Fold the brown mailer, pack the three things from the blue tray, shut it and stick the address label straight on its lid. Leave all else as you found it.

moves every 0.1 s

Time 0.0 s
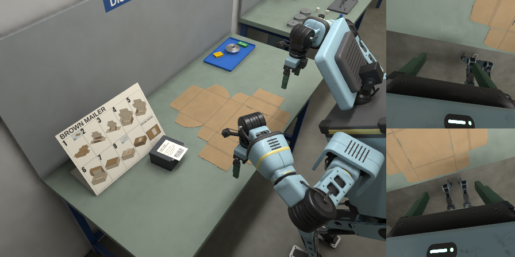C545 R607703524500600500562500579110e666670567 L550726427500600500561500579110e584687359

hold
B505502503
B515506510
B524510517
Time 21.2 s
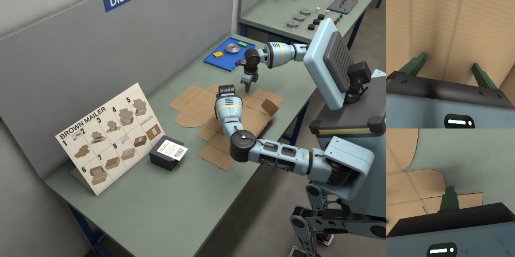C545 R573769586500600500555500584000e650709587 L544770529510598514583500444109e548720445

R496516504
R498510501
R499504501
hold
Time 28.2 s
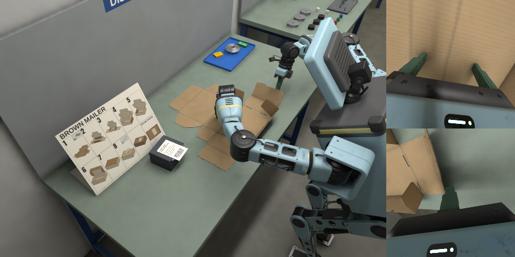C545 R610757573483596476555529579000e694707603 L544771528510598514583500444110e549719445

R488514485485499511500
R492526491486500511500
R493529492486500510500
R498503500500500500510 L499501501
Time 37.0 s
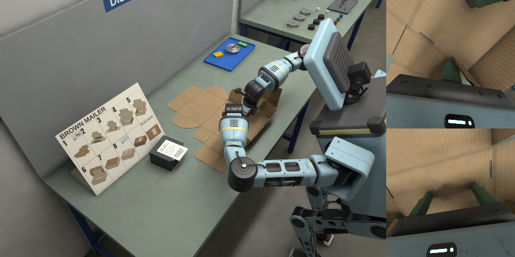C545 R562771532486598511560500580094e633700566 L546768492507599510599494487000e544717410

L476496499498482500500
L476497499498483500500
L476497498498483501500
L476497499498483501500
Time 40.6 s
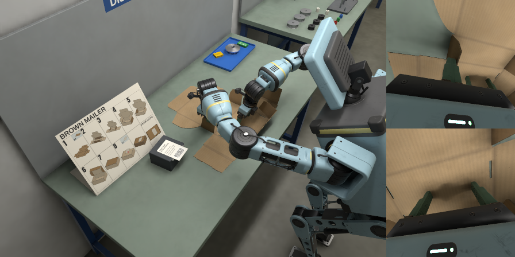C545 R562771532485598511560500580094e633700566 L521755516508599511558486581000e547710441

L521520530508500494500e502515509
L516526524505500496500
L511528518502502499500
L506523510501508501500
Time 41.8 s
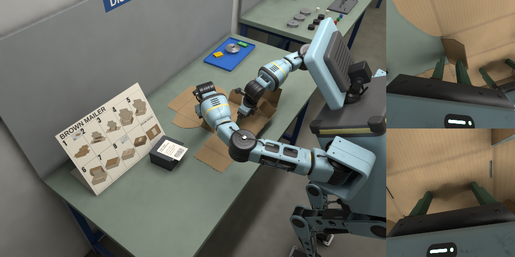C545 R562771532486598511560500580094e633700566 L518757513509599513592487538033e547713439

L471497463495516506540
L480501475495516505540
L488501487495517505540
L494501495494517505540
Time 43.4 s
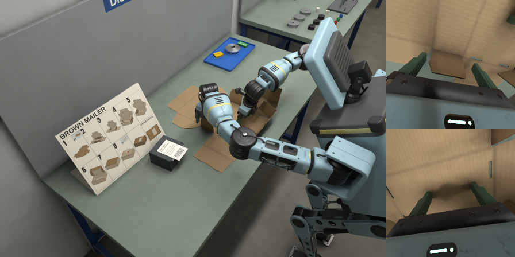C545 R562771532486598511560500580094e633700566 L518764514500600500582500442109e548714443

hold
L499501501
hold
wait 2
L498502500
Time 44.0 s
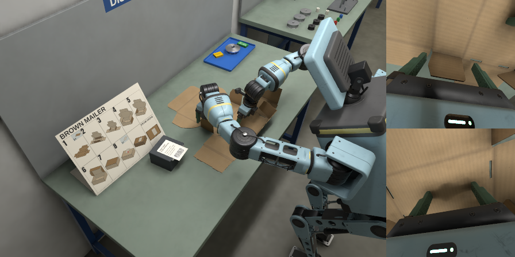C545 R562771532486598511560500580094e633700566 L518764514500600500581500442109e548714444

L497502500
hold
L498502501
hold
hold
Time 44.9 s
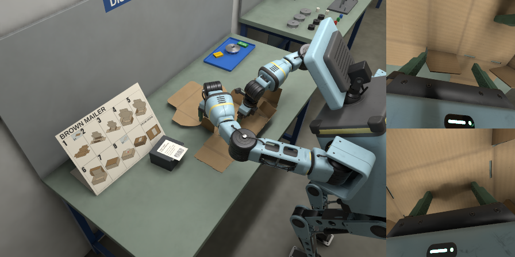C545 R562771532486598511560500580094e633700566 L522759511500600500581500441110e547712440

L516483488497500496500e498490491
L518485485496500495500e498491490
L520488483496500495500e498492486
L521492484496500495500
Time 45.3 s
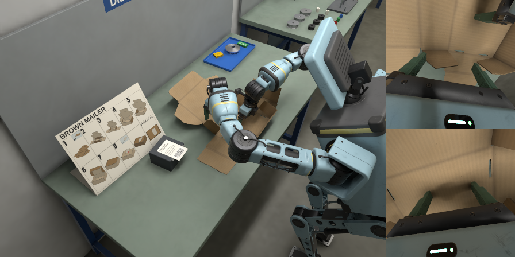C545 R563771531486599510559500581095e633700566 L530751505504600497581495441110e546708435

L521496483496500495500
L522500482496500494500
L521504483495500493500
L518509485495500493500
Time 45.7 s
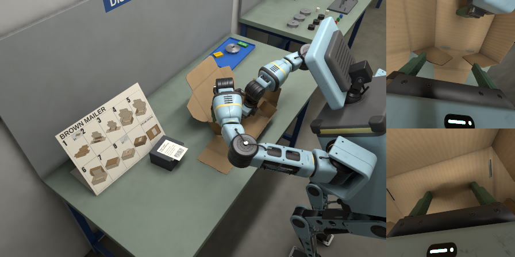C545 R563771531486599510559500581095e633700566 L538748500508600495581491441110e545707429

L512512489
L505514494497500496491
L500515499499500498500
L498515503500500500489
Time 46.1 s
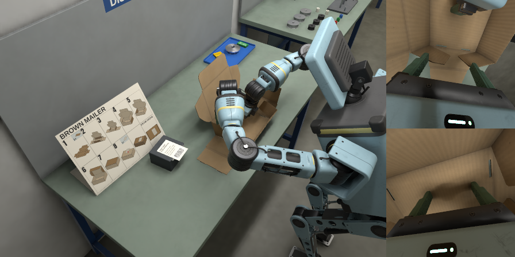C545 R563771531486598510559500581095e633700566 L541748497507600495581491441100e545708425

L497516506501500501500
L497515507502500502500
hold
L499514502
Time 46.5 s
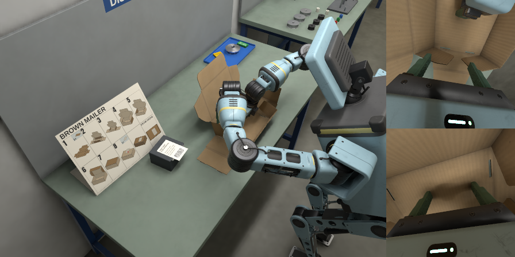C545 R563771531486598510559500581095e633700566 L540749499500600500581499442089e545708425

hold
hold
R498516504 L504509496494501491520
R498517504 L509505492491502487500
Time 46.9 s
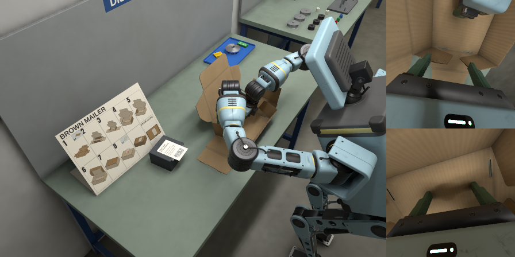C545 R563771531486598510559500581095e633700566 L541749498505600496581493441096e545708425

L510506491492502490500
L509510492496503495504e499502497
L507511494497503496500e500502496
L504511496497502496492
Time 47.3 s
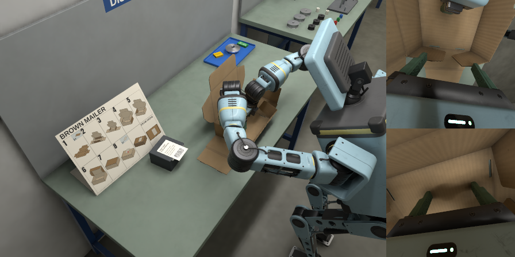C545 R563771531486599510559500581095e633700566 L545749495510599492578488439101e545708424

L499511501499501498500
L497511503501500501484
L494512506503499503500
L493510507504498504500
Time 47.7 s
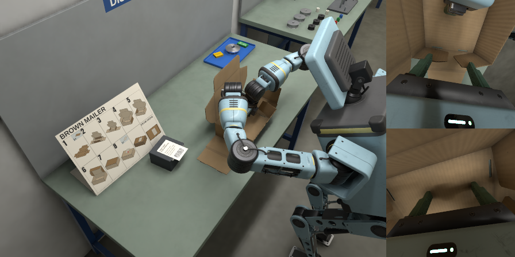C545 R563771531486599510559500581095e633700566 L544750496504600497579495439084e545708423

L496510505
hold
hold
L498510501500500499500
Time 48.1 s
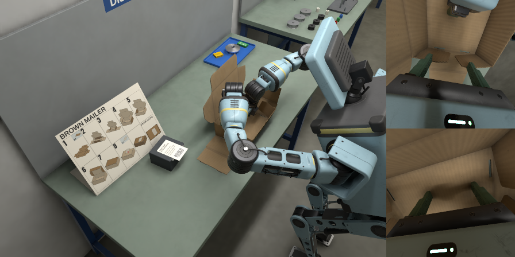C545 R563771531486599510559500581095e633700566 L544750497503600498580497440084e545708423

hold
hold
R503495505497501499486
R507472506495500498471
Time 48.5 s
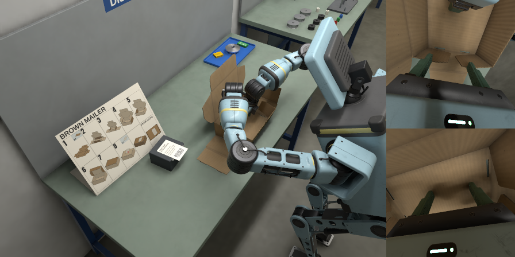C545 R564769532488599507559501581078e634700567 L544750497502600499580497439084e545708423

R509452505493499499500
R511447504493498499476e518477512
R515451509493498498500e521479514
R520455515493498498473e523483517
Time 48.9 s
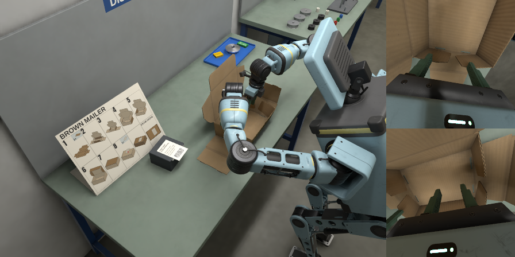C545 R570747535489599497557509582039e641691573 L543750497502600499580498439084e545709423

R526462521493498498500e528488522
R530468525493497498483e532493525
R533478530492498500500e539499530
R534489534491499502495e545506533
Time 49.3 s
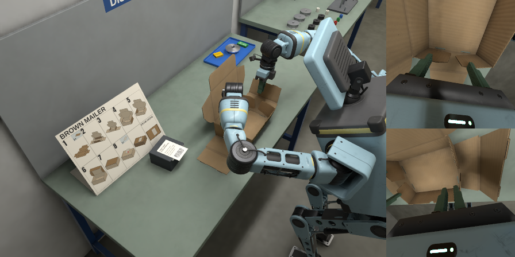C545 R583734546490598486554518582010e656688584 L543750497502600499580498439084e545709423

R535497537491500503500e548512532
R534501538491500503497e550517529
R534503539490500504500e551519525
R534504538490500504495
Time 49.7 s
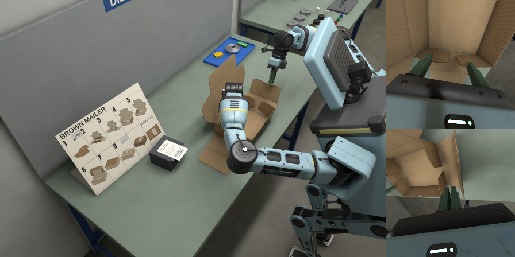C545 R598734563484594472552533579000e678694597 L543750497502600499580498439084e545709423

R530513532489500505500
R522524525488501505500
R508537509487501506500
R496546494487500506500e513527505
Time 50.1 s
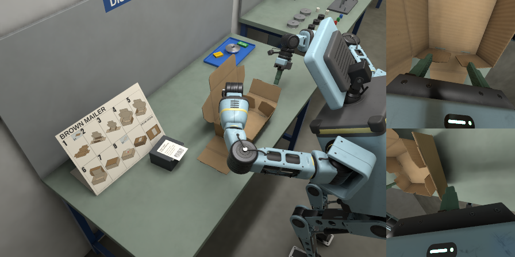C545 R606746570475586455549551571000e694706603 L543750497502600499580498439084e545709423

R488549483488500505500 Le500501500
R484544479490501504500
R484525478494501503500
R486506480498500501514
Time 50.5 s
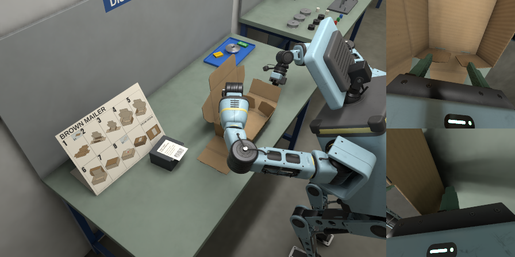C545 R600760561471578445547562563000e693715604 L543750497502600499580498440084e545708422

R487491484498500498500
R490487487497500495529 L500510500499500498484
R491487488496500493500 L501512500500499500500
R489488486495500493516 L502512500502498502475
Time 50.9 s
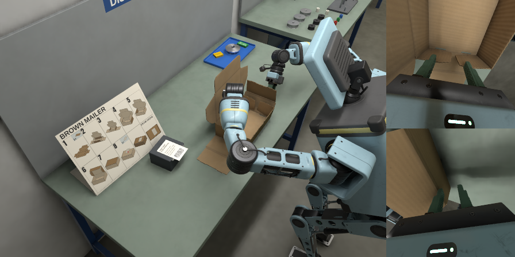C545 R596755556477578442551561561041e685713603 L544752497500600500580500440061e545708422

R486488481495500493500 L503511499
R485489478495500493500 L503509499500501499500
R489494485497501495500 L503509499
R495498494
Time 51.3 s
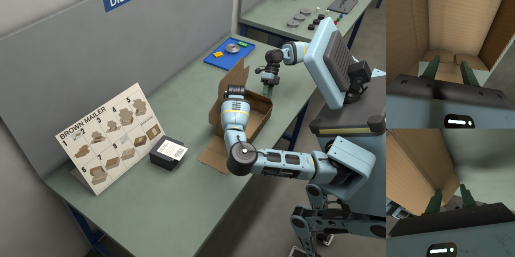C545 R592752549484576437557559557044e676712600 L544752497499600501580502440051e545709421

L503509499
hold
R498500498
R491500488504498497500
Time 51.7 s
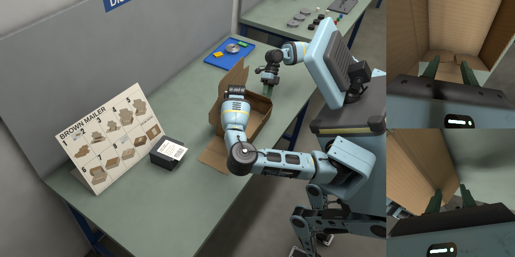C545 R591752548484577438557559557044e675712600 L544752497498600501580502440051e545709421

R482500477508496493505e464485485
R482503477512495491500e458480480
R487507485514495491504 L502510499499501497505
R492509492514495491500
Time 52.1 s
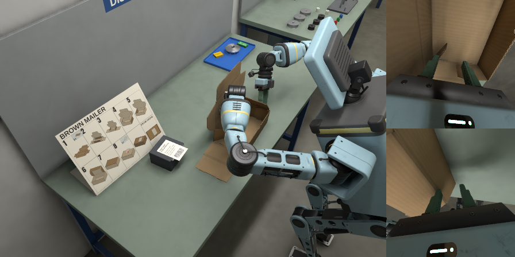C545 R586753541500588452558539571045e661705593 L543752496497600501581503441057e545708420

R495510495515496491503
R496517497516496490500
R497525496516495490494
R498534497515495490500
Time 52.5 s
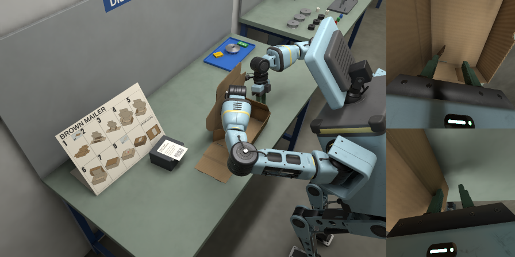C545 R586758540515595472556515581037e650701585 L544753497498600501580503441057e545709420

R499526500513496492472e480497482
R501520501510498494500
R503513505507499496500
R504511506503499498500
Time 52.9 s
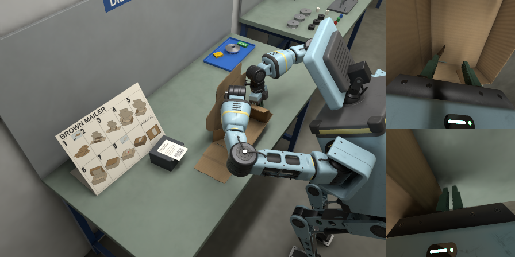C545 R586765541523596485554500584010e644700579 L544753497498600501580502440057e544709420

R504509506
hold
hold
hold
hold
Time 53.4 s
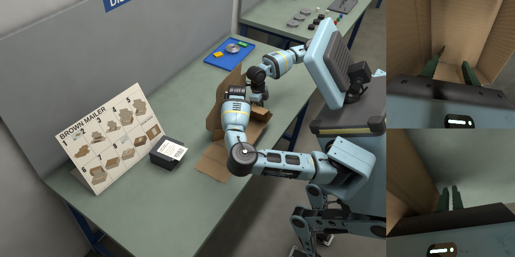C545 R587766542523596485554501584010e644701580 L544753497498600501580502440057e545709420

R501509500500500499497
R501515499
R502518499
R503519500501500498497
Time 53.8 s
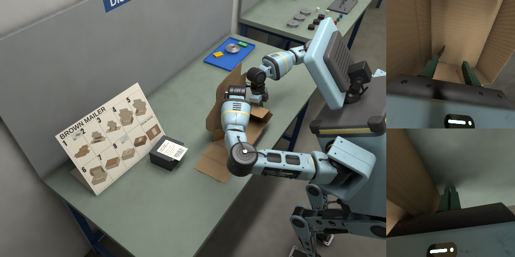C545 R586769542520597484554502584003e645703581 L544753497498600501580502440057e544709420

R505520500
R506522500
hold
hold
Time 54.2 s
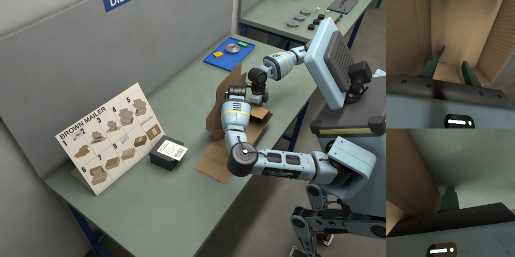C545 R586769541517597483555505584000e645703582 L544753496498600501580503440057e544709420

R508520501
R508520501502499492500
hold
L501507502499501498506
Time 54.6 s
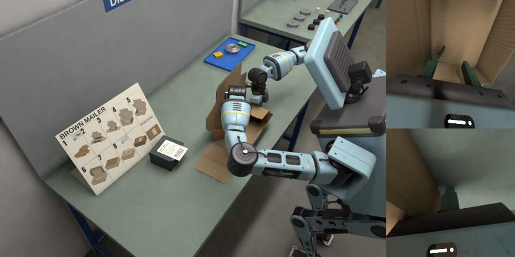C545 R586769541516597483555505584000e646703582 L544753496498600501580503440057e544709420

R505511501
R500499501
R497497501 L499507500
R497499501
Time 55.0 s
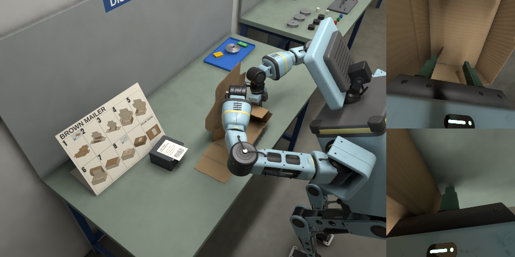C545 R585768541520597484554502584000e644703580 L545753497498600502580502439063e545709421

hold
hold
R503506498
R505511496e499502499
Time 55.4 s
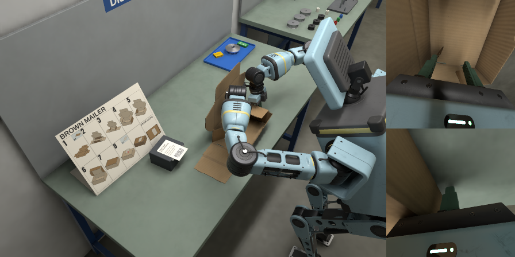C545 R585768541522596485554501584000e643703579 L545753497498600502579502439063e544709421

R506515496e499503500
R505518498e498505499
R506520499e497509499
R507522499e497510499
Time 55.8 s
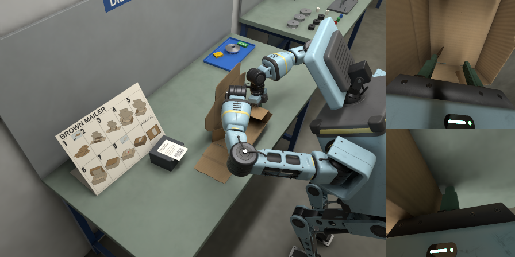C545 R585769540518597483555504583000e644703580 L545753497499600502579502439063e544709421

hold
hold
hold
hold
